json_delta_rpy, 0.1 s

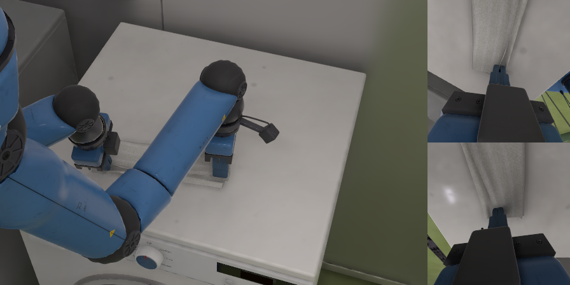R 532 -329 866, 0 1 -100, 98 17 0, 0. L 477 -108 867, 31 5 -95, -94 -16 -31, 2. Camera -246 -562 1820, 65 21 -73, 31 -95 1

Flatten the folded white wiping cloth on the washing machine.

{"right": {"grip": 0.05}, "left": {"grip": 0.04}}
